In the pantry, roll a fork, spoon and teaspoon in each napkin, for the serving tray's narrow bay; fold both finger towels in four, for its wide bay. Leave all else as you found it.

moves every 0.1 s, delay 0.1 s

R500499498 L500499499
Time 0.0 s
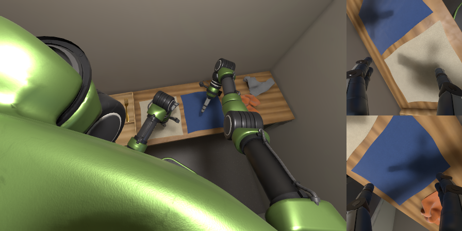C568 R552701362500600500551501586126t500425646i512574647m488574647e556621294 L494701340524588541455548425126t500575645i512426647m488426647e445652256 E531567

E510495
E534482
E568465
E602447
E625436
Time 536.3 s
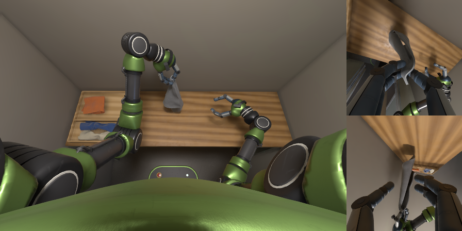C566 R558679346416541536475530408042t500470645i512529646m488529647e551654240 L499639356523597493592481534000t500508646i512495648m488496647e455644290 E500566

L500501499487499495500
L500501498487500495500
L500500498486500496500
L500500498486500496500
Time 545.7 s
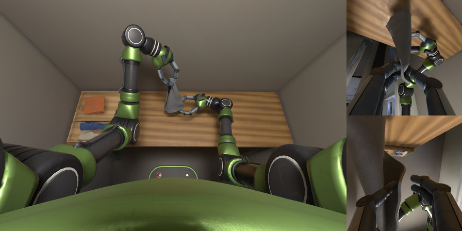C566 R512688346405517476526511404025t500478645i512520647m488520647e558653262 L499640355533586462589484542000t500508646i512495648m488496647e454640296 E500566

Rt500505500i500495500m500494500
Rt500505500i500495500m500494500
Rt500505500i500495500m500494500
Rt500505500i500495500m500494500
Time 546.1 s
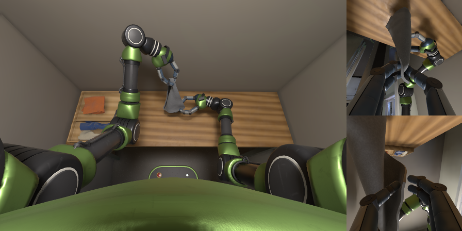C566 R512688346405517476526511404013t500484645i512515647m488513647e558653262 L499640355533586462589484542000t500508646i512495648m488496647e454640296 E500566

Rt500505500i500495500m500494500
Rt500505500i500495500m500494500
Rt500505500i500494500m500494500
Rt500505500i500494500m500494500
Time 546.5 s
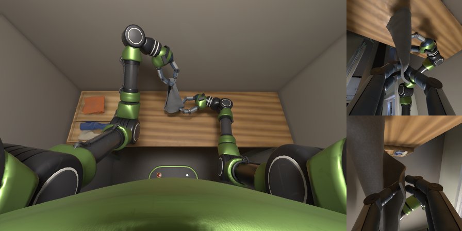C566 R512688346405517476526511404002t500489646i512509647m488507647e558653262 L499640355533586462589484542000t500508646i512495648m488496647e454640296 E500566

Rt500506499i500493499m500493499
Rt500502499i500492499
Rt500513494i500490495m500488494
Rt500524488i500482491m500480490
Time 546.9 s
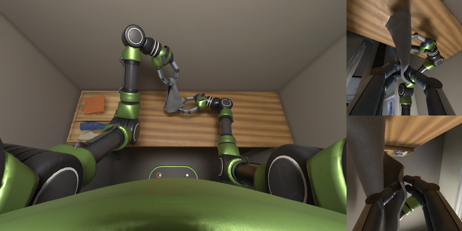C566 R512688346405517476526511404000t500489647i512507648m488506649e558653262 L499640355533586462589484542000t500508646i512495648m488496647e454640296 E500566

Rt500533480i500476485m500474484
Ri500476486m500474485
Rt500530481
Rm500475486
hold
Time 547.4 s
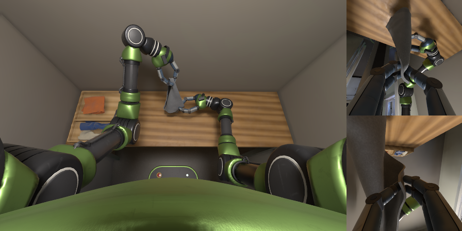C566 R512688346405517476526511404000t500491646i512505647m488504648e558653262 L499640355533586462589484542000t500508646i512495648m488496647e454640296 E500566

hold
hold
hold
hold
hold
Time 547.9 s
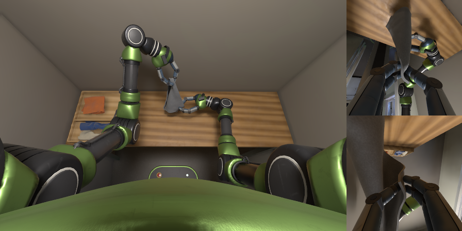C566 R512688346405517476526511404000t500491646i512505647m488504648e558653262 L499640355533586462589484542000t500508646i512495648m488496647e454640296 E500566

hold
hold
hold
hold
hold
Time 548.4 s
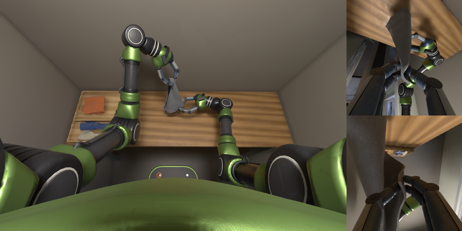C566 R512688346405517476526511404000t500491646i512505647m488504648e558653262 L499640355533586462589484542000t500508646i512495648m488496647e454640296 E500566

hold
hold
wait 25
R501496498501500498500 L498500498501499499500
R503492498503501495500 L495501496501496498500
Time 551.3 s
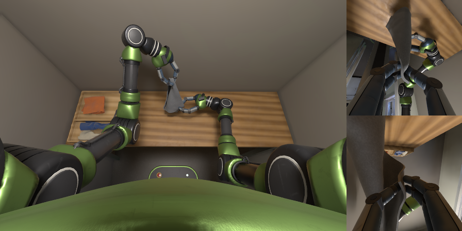C566 R512688346405517476526511404000t500491646i512505647m488504648e558653262 L499640355533586462589484542000t500508646i512495648m488496647e454640296 E500566

R506487498506502491500 L492503494502493497500
R508483497508502488500 L490504492503490497500
R509480497509503487500 L489506491503489496500
R509479496509503486500 L488506491504488496500
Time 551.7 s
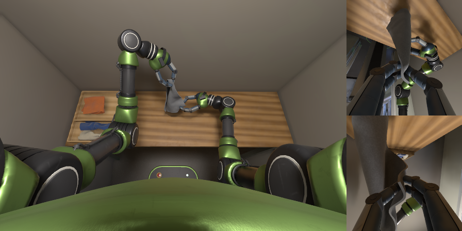C566 R512685345406527478527514405000t500491646i512505647m488504648e556654258 L495641353538586467585481549000t500508646i512495648m488496647e450643291 E500566

R509479497509503486500 L488506491503488496500
R510480497510502486500 L488506491504488496500
R510480497510502486500 L489506491504488496500
R510481497510503486500 L489507491504488496500
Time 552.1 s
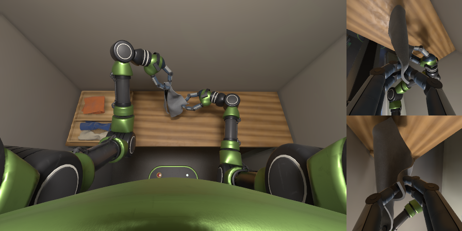C566 R518679346411543485526520405000t500491646i512505647m488504648e557654253 L494643352546585476578475558000t500508646i512495647m488496647e449647285 E500566

R510480497510503485500 L489506491504488497500
R510480497509503485500 L488507491503487496500
R509480496509503485500 L488507491503487496500
R509481496509503486500 L488509492503487496500
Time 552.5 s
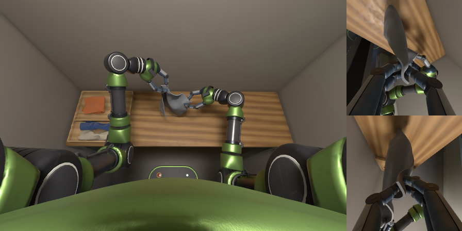C566 R521673345419558493526526407000t500492646i512505647m488504648e557654249 L491645350552584486568470567000t500508646i512495647m488496646e447650275 E500566

R508483496510503486500 L488510491504488497500
R508483496510503486500 L488512490504488497500
R507485496510503485500 L488513490504488496500
R506486495510503485500 L488514490504488496500
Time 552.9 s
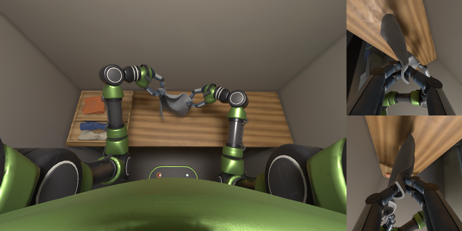C566 R524668345429570503528531409000t500492646i512505647m488504648e556654245 L487648348556582496557464574000t500508646i512495647m488496646e446653264 E500566

R505486495510503485500 L488514491504488496500
R505486495510502485500 L488514491504488496500
R505486495510503485500 L488514492504487496500
R505487496510503485500 L488514492504487496500
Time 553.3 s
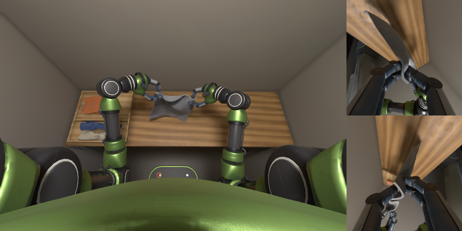C566 R526664344442580513530536412000t500492646i512505647m488504648e556654241 L483653346560580507545459579000t500508646i512495647m488496646e446654252 E500566

R504487496509503486500 L488515492504487497500
R504488496509503486500 L488514492503488497500
R503488497508502488500 L490513493503490497500
R503491497507502490500 L492510494502492497500
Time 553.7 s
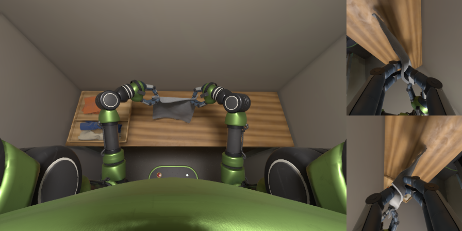C566 R528660343455586523533540415000t500492646i512505647m488504648e556654237 L480657344561577518533454583000t500508646i512495647m488496646e447654240 E500566

R503494498 L495507496502494498500
hold
hold
hold
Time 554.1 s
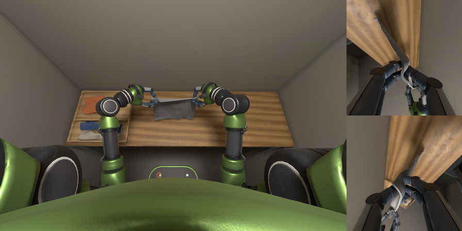C566 R528659343462588527535541416000t500492646i512505647m488504648e557654236 L478660343562575524526452584000t500508646i512495647m488496646e448653234 E500566

hold
hold
hold
hold
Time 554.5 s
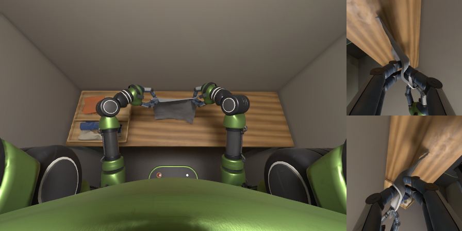C566 R528659343462588528535541416000t500492646i512505647m488504648e557654235 L478660343562575524526452584000t500508646i512495647m488496646e447653233 E500566

hold
hold
hold
hold
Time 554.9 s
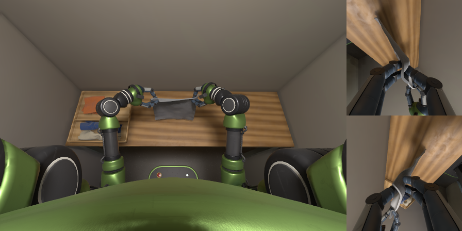C566 R528659343462588528535541416000t500492646i512505647m488504648e557654235 L478660343562575524526452584000t500508646i512495647m488496646e447653233 E500566

hold
hold
hold
hold
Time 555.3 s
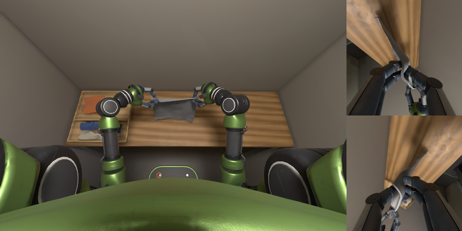C566 R528659343462588528535541416000t500492646i512505647m488504648e557654235 L478660343562575524526452584000t500508646i512495647m488496646e447653233 E500566

hold
hold
hold
hold
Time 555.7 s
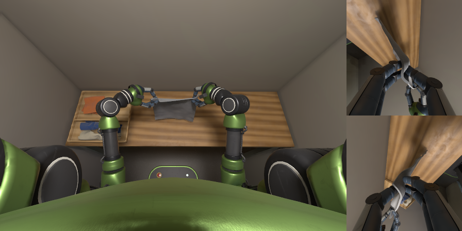C566 R528659343462588528535541416000t500492646i512505647m488504648e557654235 L478660343562575524526452584000t500508646i512495647m488496646e447653233 E500566

hold
hold
hold
R500503500 L500503500
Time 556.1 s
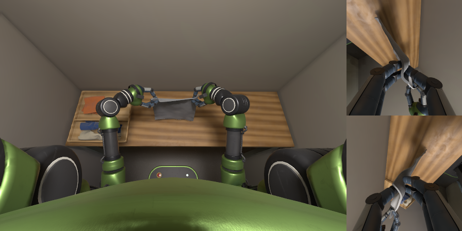C566 R528659343462588528535541416000t500492646i512505647m488504648e557654235 L478660343562575524526452584000t500508646i512495647m488496646e447653233 E500566

R499508503 L501508502
R500515507 L502514507
R500520511 L502519511
R501522515500500500500 L501521515
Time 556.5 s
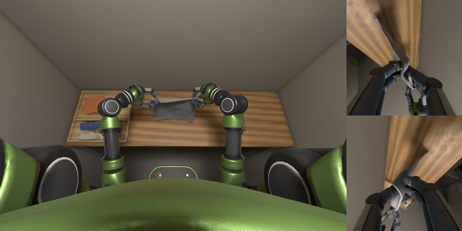C566 R528662344462588528535541416000t500492646i512505647m488504648e557654236 L479662344562575524526452584000t500508646i512495647m488496646e447653234 E500566

R501523517 L500521517
R500523518 L500521519
R500523518 L500520519
R500522518 L500521519
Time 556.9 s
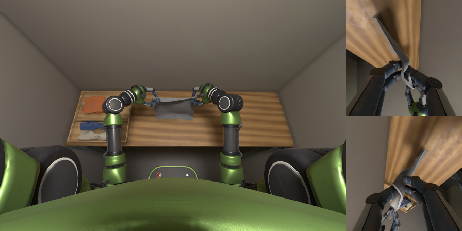C566 R528669350462588527535541416000t500492646i512505647m488504648e557654238 L479669350562575524526452584000t500508646i512495647m488496646e447654237 E500566

R501521518 L500521519
R501521518 L499522519
R501521518 L499521519
R500521519 L499521519
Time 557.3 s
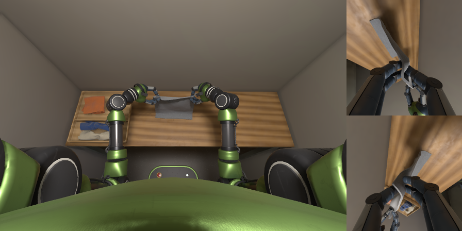C566 R528676356462588527535541416000t500492646i512505647m488504648e557654242 L479676356562575524526452584000t500508646i512495647m488496646e446654242 E500566

R500520519 L500521519
R500519520 L500520520
R500519520 L500520520
R500519520 L500518520
